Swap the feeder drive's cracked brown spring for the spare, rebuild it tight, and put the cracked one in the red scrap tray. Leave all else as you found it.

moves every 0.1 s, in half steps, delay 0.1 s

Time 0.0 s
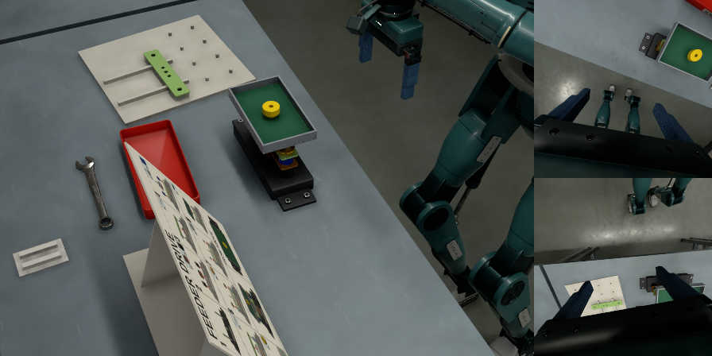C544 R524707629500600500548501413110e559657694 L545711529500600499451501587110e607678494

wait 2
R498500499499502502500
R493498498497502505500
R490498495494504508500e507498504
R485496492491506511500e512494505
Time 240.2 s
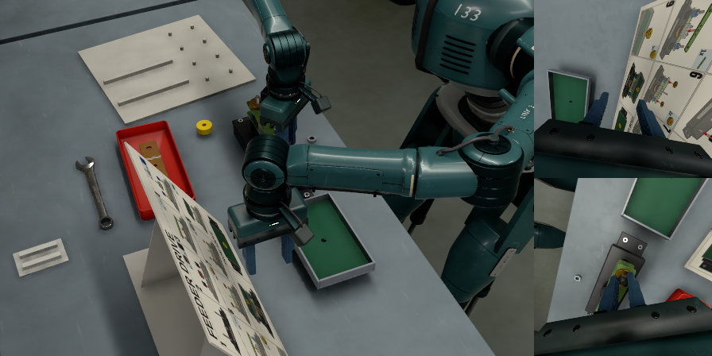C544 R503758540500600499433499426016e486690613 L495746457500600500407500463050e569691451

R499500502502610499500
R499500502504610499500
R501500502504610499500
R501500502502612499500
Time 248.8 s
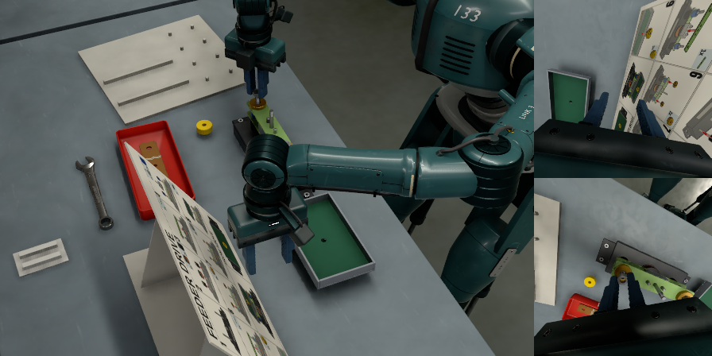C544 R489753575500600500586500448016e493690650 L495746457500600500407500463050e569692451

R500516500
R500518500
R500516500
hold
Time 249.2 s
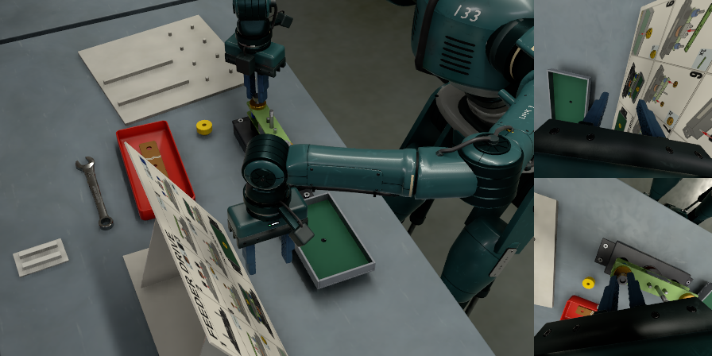C544 R489757575501600500586500448016e493692649 L495746457500600500407500463050e569692451

hold
hold
R500504500501548502500
R500504500501598502500
R500504500500622500500e501498502
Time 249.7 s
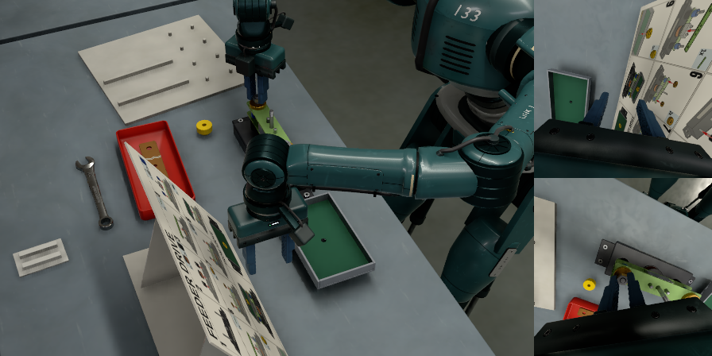C544 R489757575500600500572500431016e493692649 L495746457500600500407500463050e569692451

R500504500500624500500
R499504498500624500500
R501502498500624500500e500498500
R501502498502626499500
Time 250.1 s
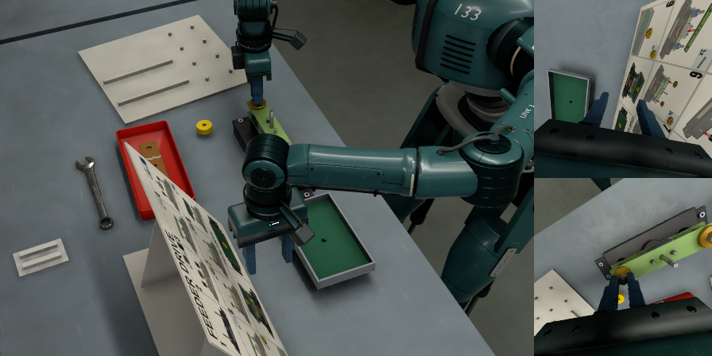C544 R488757575500600500492500400016e493691649 L495746457500600500407500463050e569691451

R501502498502624499500
R501502498500624500500e500496500
R501502498500624500500
R501502498500624500500
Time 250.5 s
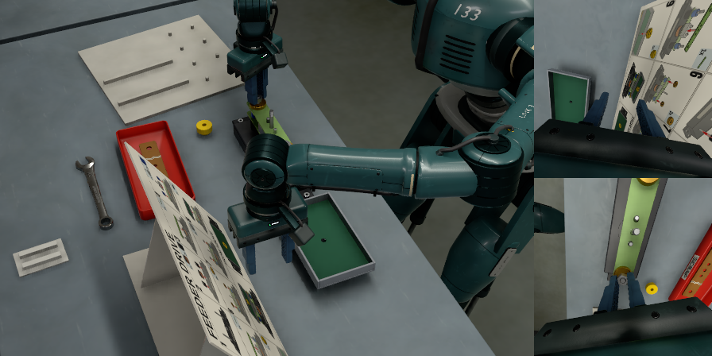C544 R489757575500600500417500444016e493691649 L495746457500600500407500463050e569691451

R501502496500624500500e500496500
R499502496500624500500
R499502496500624500500
R499502496500626500500e500494494
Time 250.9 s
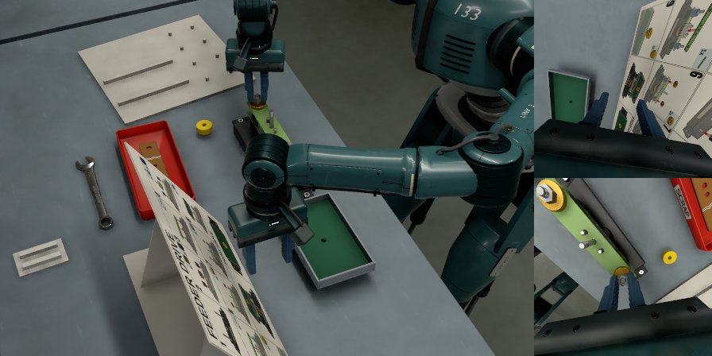C544 R489757575500600500404500529016e493690649 L495746457500600500407500463050e569691451

R499502496502624499500
R499502496502624499500
R499502496501624502500
R499502496501624502500e499494498
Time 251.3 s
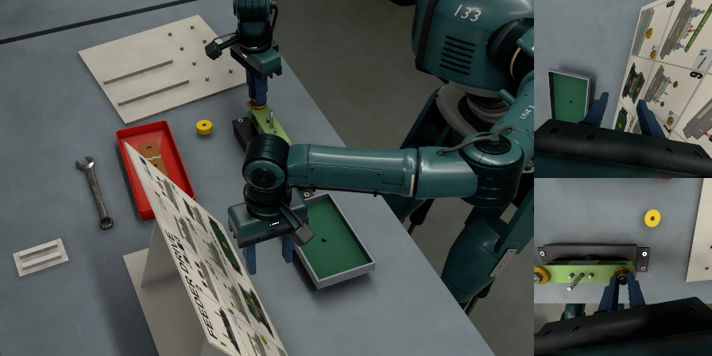C544 R489757575501600500463500593016e493690649 L495746457500600500407500463050e569691451

R497502497500624500500
R498502499500624500500
R498502499502622499500e500496500
R498502499502610499500
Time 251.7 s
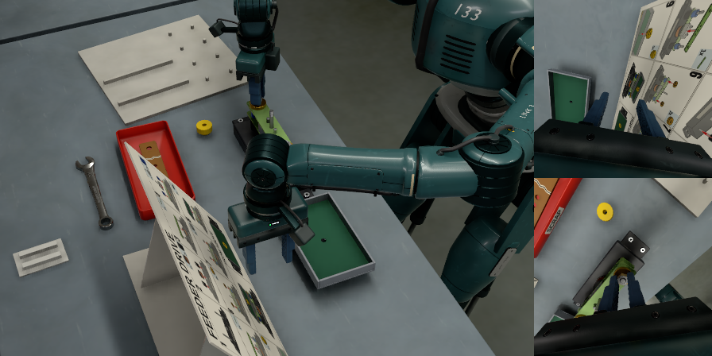C544 R489757575500600500548500588016e493689649 L495746457500600500407500463050e569691451

R498502499502590501500
R498502499501556502500
R498502499500526500515
R499502498500510500510
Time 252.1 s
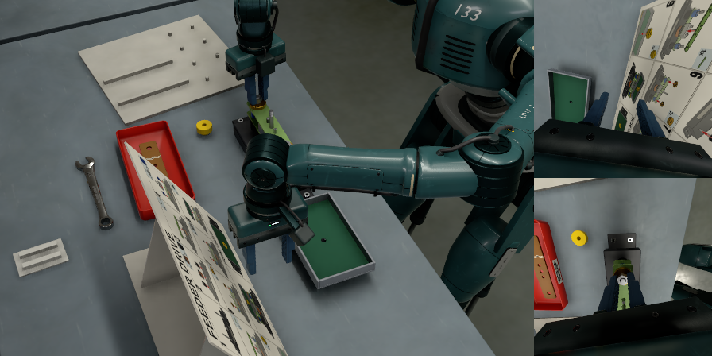C544 R489757575500600500586500551017e493688649 L495746457500600500407500463050e569691451

R500500500
hold
hold
R500500500
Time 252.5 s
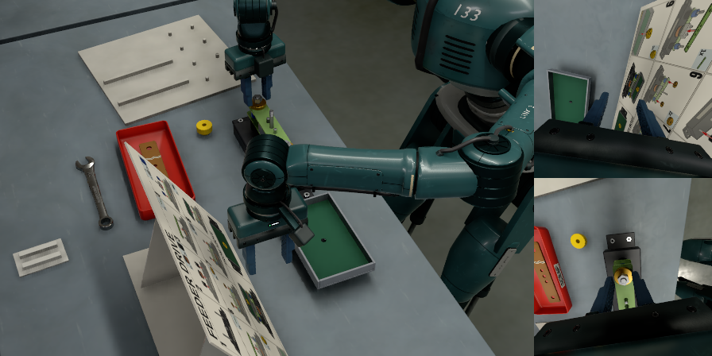C544 R489757575500600500587500548031e493688649 L495746457500600500407500463050e569691451

hold
hold
R500500500500492500500
R500500500500452500500
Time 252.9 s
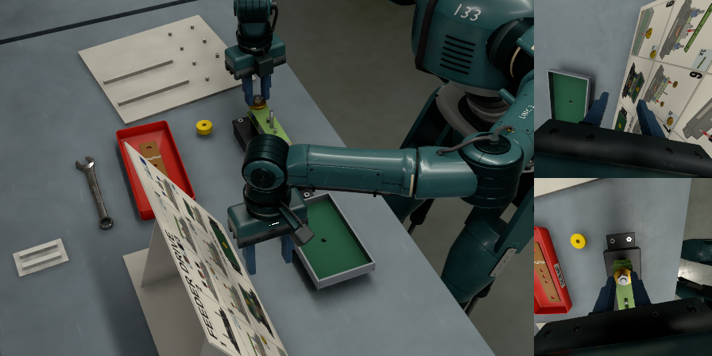C544 R489757575500600500587500549026e493688649 L495746457500600500407500463050e569691451

R500500500500408500500e500498500
R500500500498384501500
R500500500498380499500
R500500500499380498500e499500498
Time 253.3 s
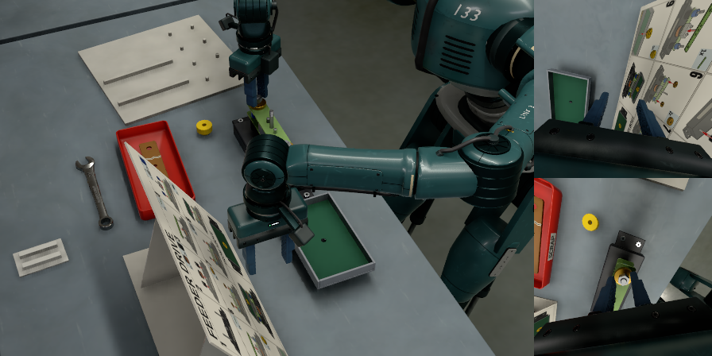C544 R489757575500600500539500592026e493689649 L495747457500600500407500463050e569691451

R500500500500380500500
R500500500498380501500
R500500500498380501500
R500500500498380501500e500500500
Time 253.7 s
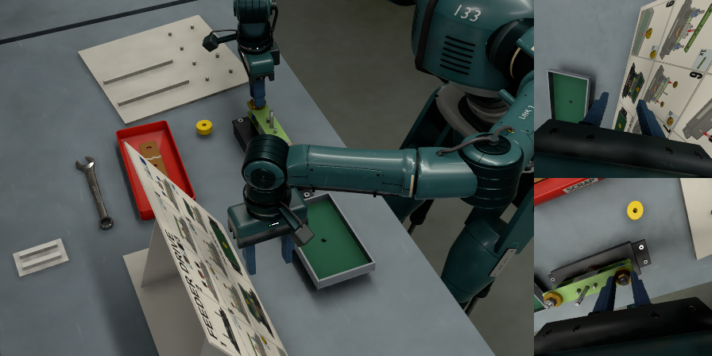C544 R489757575500600500455500589026e493690649 L495746457500600500407500463050e569691451

R500500500500380500500
R500498500500380500500
R500500500498380499500
R498500501498380499500e501504504
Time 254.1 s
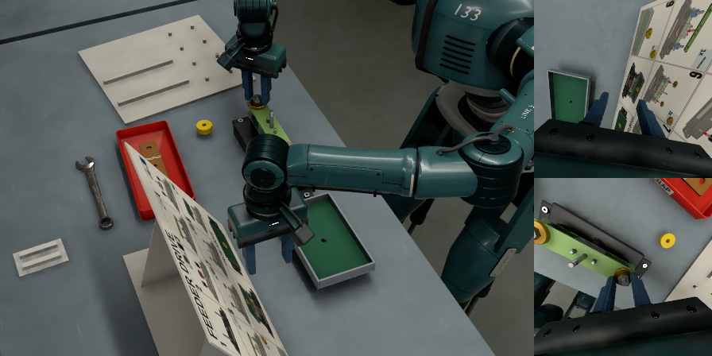C544 R489757575500600500403500523026e493691649 L495746457500600500407500463050e569691451

R500500500498380501500
R500500500500380500500e499498498
R500500500500380500500
R500500500498380501500
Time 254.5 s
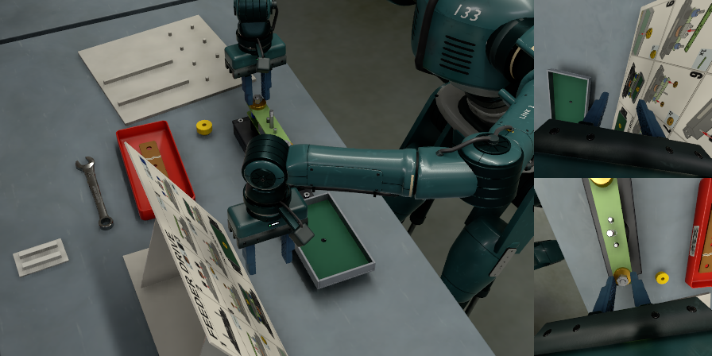C544 R489757575500600500414500449026e493691649 L495747457500600500407500463050e569691451

R500500500498380501500e501502502
R500500500500380500500
R500500500500380500500
R500500500499380498500e499500498
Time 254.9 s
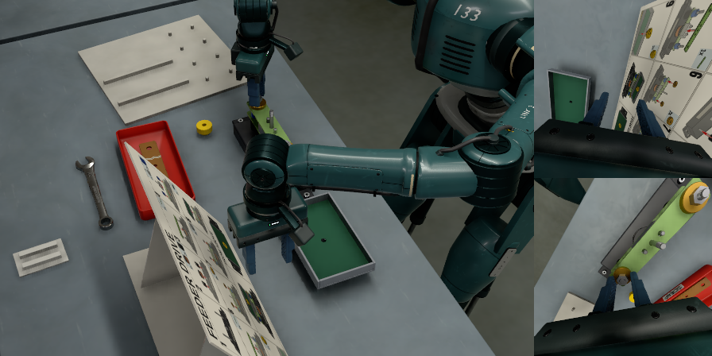C544 R489757575500600500494500400026e493692649 L495746457500600500407500463050e569691451

R500500500498378499500
R500500500498380501500
R500500500498388501474
R500500500500428500500
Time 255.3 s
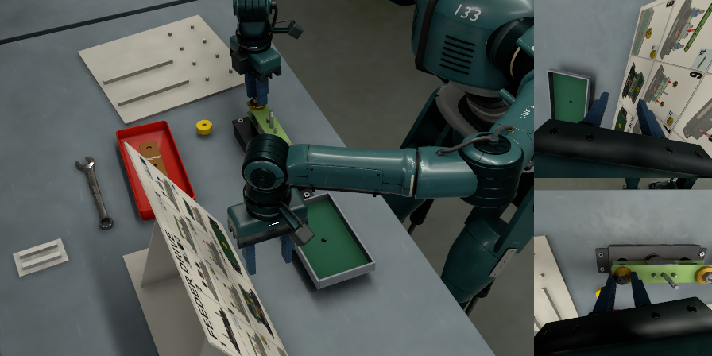C544 R489757575500600500573500431026e493692650 L495746457500600500407500463050e569691451

R500500500500472500500
hold
R500500500500508500500e500494500
R500500500502550499500e499490498
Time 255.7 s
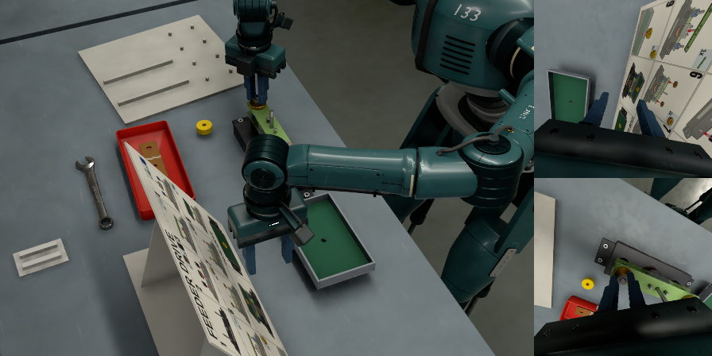C544 R489757575500600500586500448016e493692650 L495746457500600500407500463050e569691451

R500500500502594499500
R500500500502616499500
R500500500502618499500
R502500499502620499500e500496500
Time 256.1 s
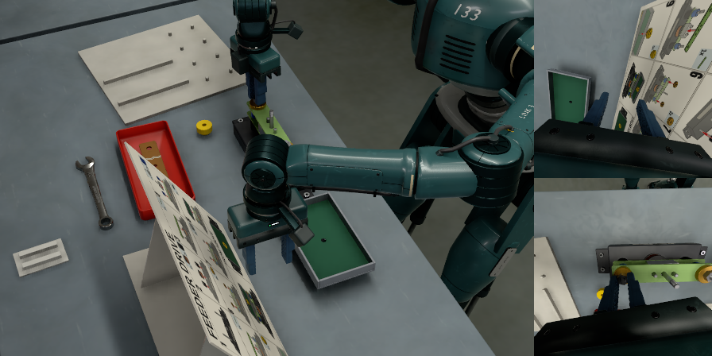C544 R488757575500600500536500407016e493692649 L495747457500600500407500463050e569691451

R502500499501620502500
R501500498502620501500
R501500498502620499500e499494498
R501500498500620500500
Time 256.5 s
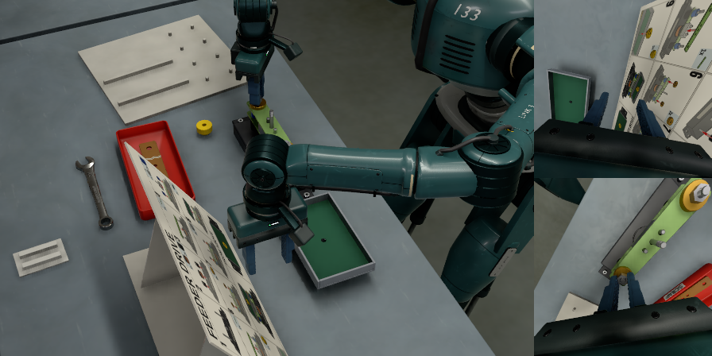C544 R488757575500600501451501413016e493691649 L495746457500600500407500463050e569691451

R501500498500620500500
R501500498500620500500e500496500
R501500496500620500500
R501500496500620500500
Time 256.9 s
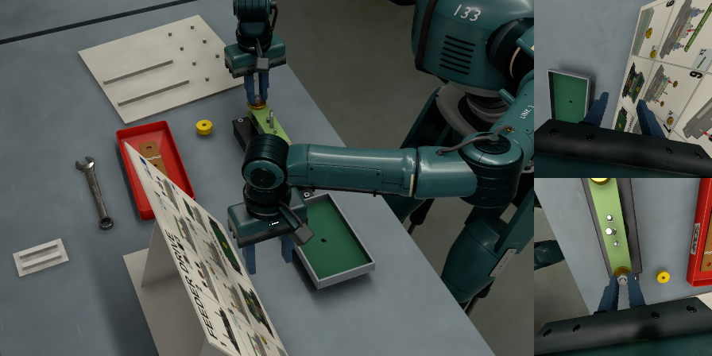C544 R489757575500600500402500481016e493690649 L495746457500600500407500463050e569691451

R499500496501620502500e499496498
R499500496502620501500
R499500496502620499500
R499500496500620500500e501492496
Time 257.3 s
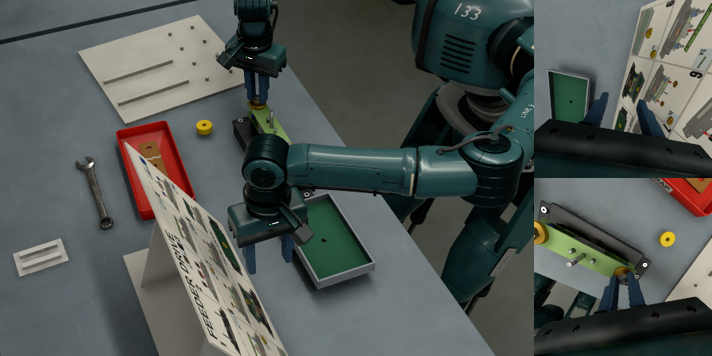C544 R489757575500600501422500563016e493690649 L495746457500600500407500463050e569691451

R497500497501620502500
R497500497501620502500
R497500497501620502500
R497500497501620502500
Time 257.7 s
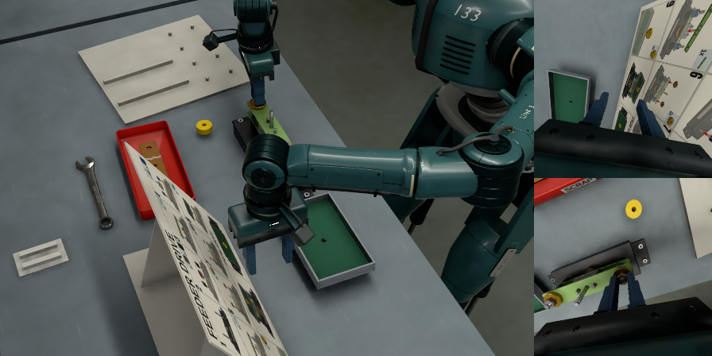C544 R489757575501600500498500600016e493689649 L495746457500600500407500463050e569691451

R498500499502620501500e499492498
R498500499502620499500
R498500499502612499500
R498500499500572500500
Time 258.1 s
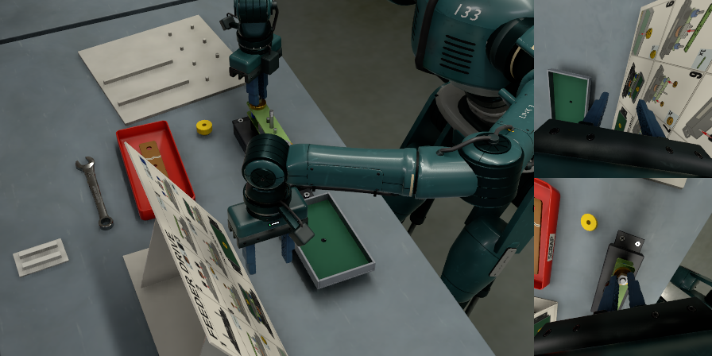C544 R489757575500600500575500566016e493688649 L495746457500600500407500463050e569691451

R498500499500528500500
hold
hold
R498500501500498500515
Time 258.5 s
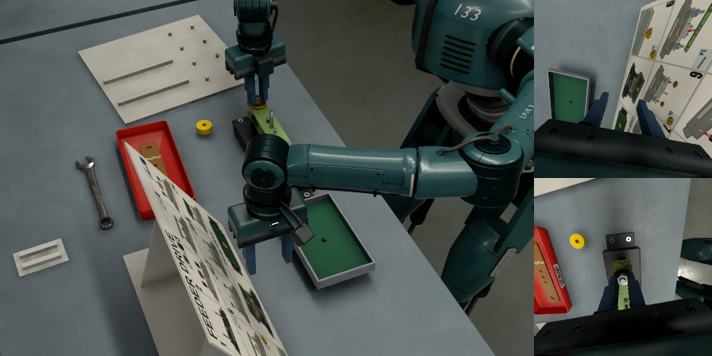C544 R489757575500600500588500548016e493689649 L495746457500600500407500463050e569691451

R498500501500498500510
hold
hold
R500500500500492500500
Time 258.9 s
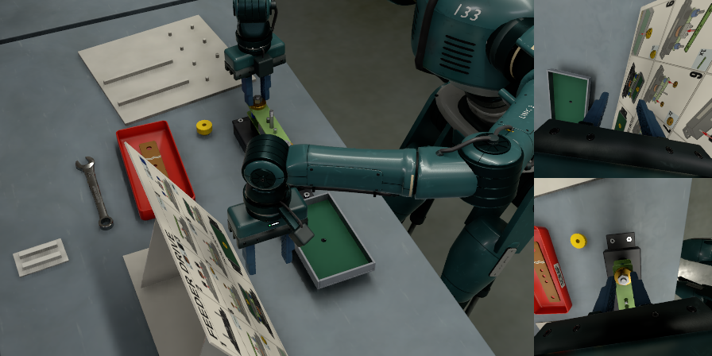C544 R489757575500600500587500549026e493689649 L495746457500600500407500463050e569691451

R500500500500452500500e500498500
R500500500500408500500
R500500500500384500500
R500500500498380501500e501500502
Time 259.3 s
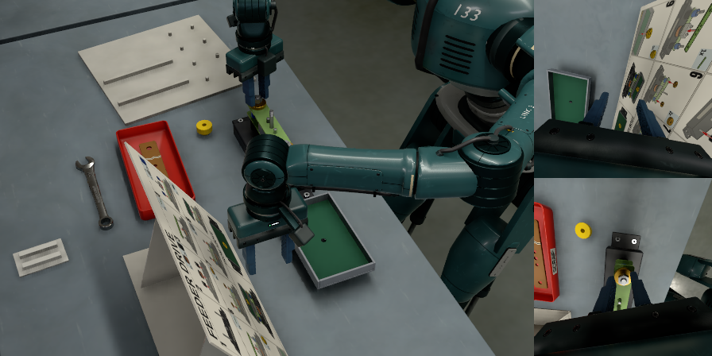C544 R489757575500600500558500581026e493689649 L495747457500600500407500463050e569691451

R500500500498380501500
R500500500498380501500
R500500500500380500500
R500500500500380500500e499500498
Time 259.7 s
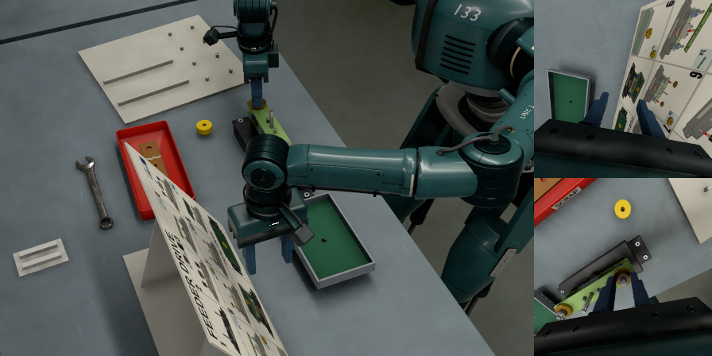C544 R489757575500600500475500597026e493690649 L495746457500600500407500463050e569691451

R500500500498380501500
R500500500498380499500
R500500500499378498500e499500498
R500500500498380501500
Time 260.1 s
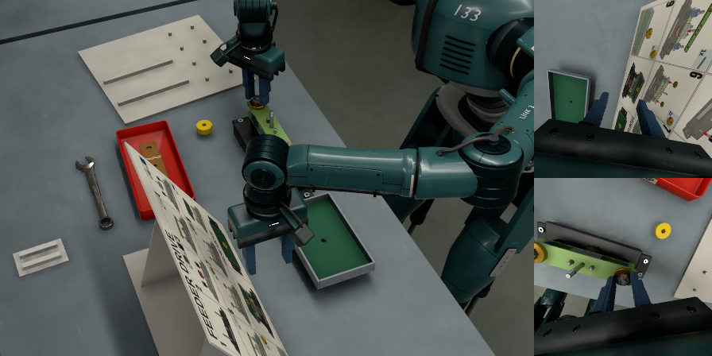C544 R489757575500600500410500543026e493690649 L495746457500600500407500463050e569691451

R500500500498380501500
R500500500498380501500
R500500500500380500500e499496496
R500500500500380500500
